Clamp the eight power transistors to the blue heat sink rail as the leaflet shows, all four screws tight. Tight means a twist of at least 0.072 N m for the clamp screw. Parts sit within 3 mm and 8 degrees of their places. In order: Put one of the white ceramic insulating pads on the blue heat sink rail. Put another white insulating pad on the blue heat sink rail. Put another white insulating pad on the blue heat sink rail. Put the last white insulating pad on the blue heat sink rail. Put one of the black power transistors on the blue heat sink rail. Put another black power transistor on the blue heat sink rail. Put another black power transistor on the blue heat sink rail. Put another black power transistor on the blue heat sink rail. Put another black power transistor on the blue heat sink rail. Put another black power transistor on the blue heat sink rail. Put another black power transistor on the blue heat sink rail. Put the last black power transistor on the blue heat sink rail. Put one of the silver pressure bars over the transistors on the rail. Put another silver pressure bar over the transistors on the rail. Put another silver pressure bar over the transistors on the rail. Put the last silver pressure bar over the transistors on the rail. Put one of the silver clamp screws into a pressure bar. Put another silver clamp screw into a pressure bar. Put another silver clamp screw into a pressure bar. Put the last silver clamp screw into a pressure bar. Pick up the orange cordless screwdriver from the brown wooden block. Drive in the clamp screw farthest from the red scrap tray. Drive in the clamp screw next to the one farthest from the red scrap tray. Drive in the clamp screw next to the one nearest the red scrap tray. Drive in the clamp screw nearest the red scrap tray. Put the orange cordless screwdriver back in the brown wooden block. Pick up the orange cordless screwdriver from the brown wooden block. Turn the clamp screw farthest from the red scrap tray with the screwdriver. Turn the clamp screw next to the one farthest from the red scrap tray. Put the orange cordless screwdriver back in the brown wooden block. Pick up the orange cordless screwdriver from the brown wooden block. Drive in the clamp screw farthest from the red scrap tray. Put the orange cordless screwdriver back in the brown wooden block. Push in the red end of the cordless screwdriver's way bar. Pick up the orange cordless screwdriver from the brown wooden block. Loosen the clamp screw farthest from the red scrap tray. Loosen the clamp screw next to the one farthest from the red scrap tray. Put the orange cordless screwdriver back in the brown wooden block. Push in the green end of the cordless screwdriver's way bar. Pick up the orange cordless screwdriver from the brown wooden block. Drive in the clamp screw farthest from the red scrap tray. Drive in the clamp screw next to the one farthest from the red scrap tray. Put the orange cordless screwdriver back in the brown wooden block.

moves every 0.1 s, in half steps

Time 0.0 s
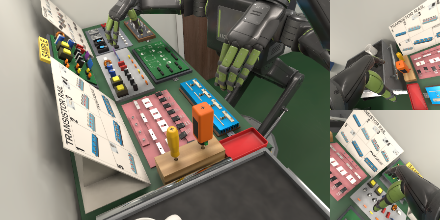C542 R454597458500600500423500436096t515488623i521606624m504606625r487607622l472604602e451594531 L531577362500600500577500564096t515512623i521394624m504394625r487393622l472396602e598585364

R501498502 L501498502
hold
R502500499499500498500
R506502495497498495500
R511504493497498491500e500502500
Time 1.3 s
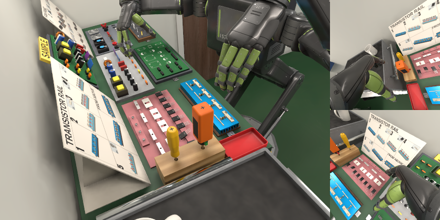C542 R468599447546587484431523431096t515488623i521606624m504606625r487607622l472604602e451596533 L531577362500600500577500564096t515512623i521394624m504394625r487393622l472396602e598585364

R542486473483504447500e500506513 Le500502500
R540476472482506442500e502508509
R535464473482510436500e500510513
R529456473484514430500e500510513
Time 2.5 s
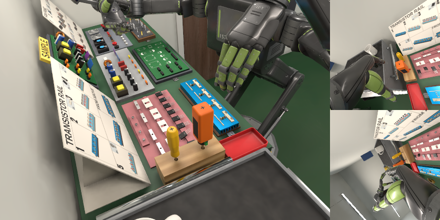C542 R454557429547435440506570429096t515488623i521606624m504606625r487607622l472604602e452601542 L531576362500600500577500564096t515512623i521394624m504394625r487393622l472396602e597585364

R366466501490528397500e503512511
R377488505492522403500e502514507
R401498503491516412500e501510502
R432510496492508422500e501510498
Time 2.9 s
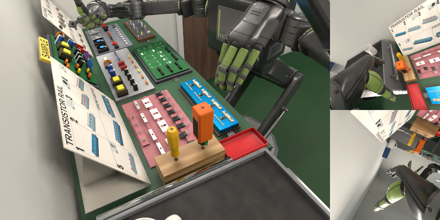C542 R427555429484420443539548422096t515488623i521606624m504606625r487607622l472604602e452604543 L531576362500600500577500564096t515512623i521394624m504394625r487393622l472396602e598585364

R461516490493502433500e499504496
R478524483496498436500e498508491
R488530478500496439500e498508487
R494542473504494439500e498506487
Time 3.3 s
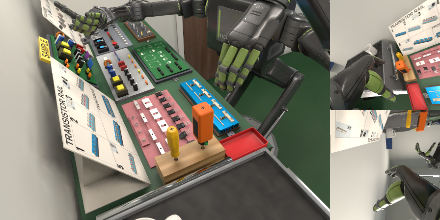C542 R420562425449435443558523422096t515488623i521606624m504606625r487607622l472604602e452605542 L531577362500600500577500564096t515512623i521394624m504394625r487393622l472396602e597585364

R500552471508492440500e498510485
R507560469512490441500e498508485
R516568469515490442500
R524572470517488443500e499502489
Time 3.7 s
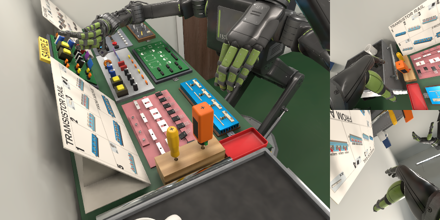C542 R421578417431469434569501428096t515488623i521606624m504606625r487607622l472604602e452607539 L531577362500600500577500564096t515512623i521394624m504394625r487393622l472396602e597585364

R525576472522488442500e499504489
R518582476531492438500e498500485
R500578487539498439500e496490478
R480562502544504444500
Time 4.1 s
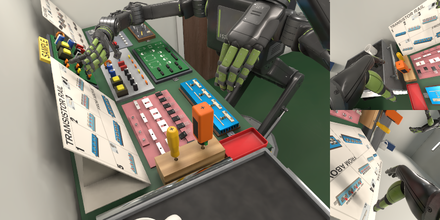C542 R422597413431518430569487428096t515488623i521606624m504606625r487607622l472604602e451607536 L531577362500600500577500564096t515512623i521394624m504394625r487393622l472396602e598585364

R469542518544508453500
R468526530540510458500
R476520537537510459500
R485514542537510461500
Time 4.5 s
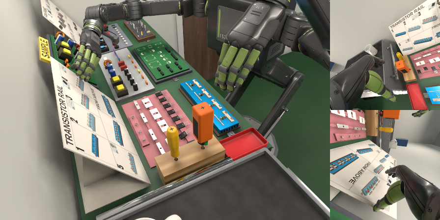C542 R417605420439558447559489420096t515488623i521606624m504606625r487607622l472604602e451600532 L531577362500600500577500564096t515512623i521394624m504394625r487393622l472396602e598585364

R493506544534508462500
R503500545532506464500
R509494547529504465500
R515490546529502467500
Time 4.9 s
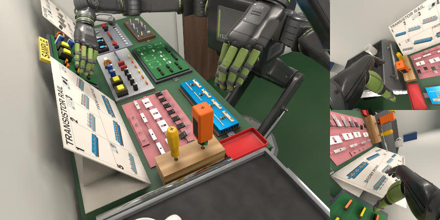C542 R418606430457583465554493416096t515488623i521606624m504606625r487607622l472604602e450594530 L531577362500600500577500564096t515512623i521394624m504394625r487393622l472396602e598585364

R519486548526502470500
R520482546523500472500
R522480544523498473500
R523478542520498475500
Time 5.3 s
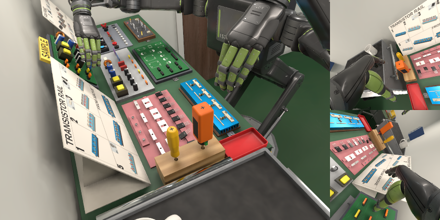C542 R423603440476595481553496415096t515488623i521606624m504606625r487607622l472604602e451589528 L531577362500600500577500564096t515512623i521394624m504394625r487393622l472396602e598585364

R521476540519498479500
R522476538517496480500
R521476534513496483500
R518478531513496485500
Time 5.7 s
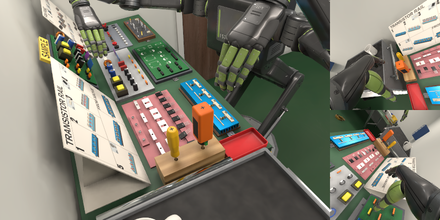C542 R428599449490599492555498417096t515488623i521606624m504606625r487607622l472604602e451585527 L531577362500600500577500564096t515512623i521394624m504394625r487393622l472396602e598585364

R517480528512498487500
R513482525510498488500
R512484522507498492500
R509488517506498494500
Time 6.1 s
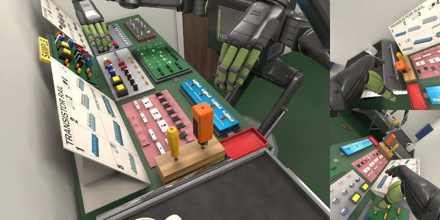C542 R431595454498600498556499417096t515488623i521606624m504606625r487607622l472604602e452583526 L531577362500600500577500564096t515512623i521394624m504394625r487393622l472396602e598585364

R507490512506498495500
R505494506
hold
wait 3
R503496503
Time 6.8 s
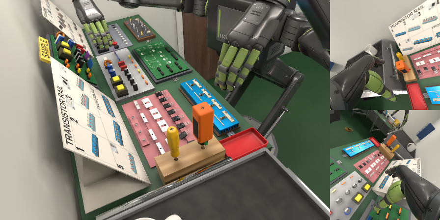C542 R432595455500600500557500418096t515488623i521606624m504606625r487607622l472604602e452583525 L531577362500600500577500564096t515512623i521394624m504394625r487393622l472396602e598585364

hold
hold
hold
B500502499
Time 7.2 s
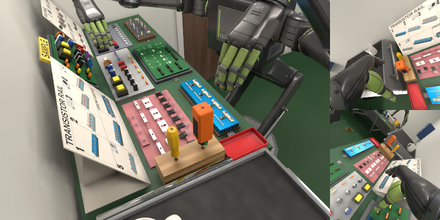C542 R432594455500600500557500418096t515488623i521606624m504606625r487607622l472604602e452582526 L531577362500600500577500564096t515512623i521394624m504394625r487393622l472396602e598585364

B498510496
B495521492
B493532488
B491543484
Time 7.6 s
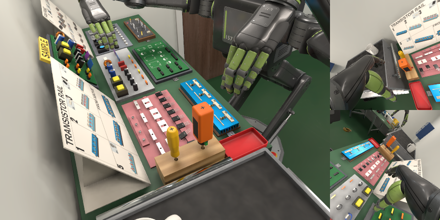C542 R439594453500600500555500416096t515488623i521606624m504606625r487607622l472604602e459582523 L535576357500600500579500562096t515512623i521394624m504394625r487393622l472396602e602585358

B489551481
B488557478
B488560477
B488562477
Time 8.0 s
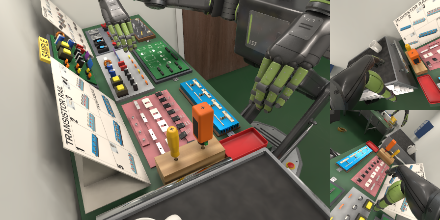C542 R457594445500600500549500413096t515488623i521606624m504606625r487607622l472604602e481582515 L547576343500600500583500556096t515512623i521394624m504394625r487393622l472396602e612585341

B488559477
B488556479
B489550481
B491543484
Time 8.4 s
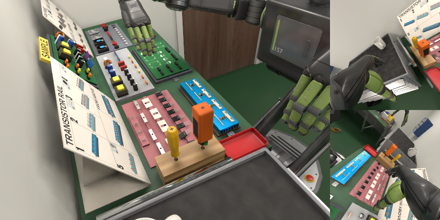C542 R474594437500600500543500410096t515488623i521606624m504606625r487607622l472604602e502582504 L557577329500600500586500551096t515512623i521394624m504394625r487393622l472396602e622585323

B493533487
B495523491
B498511496
hold
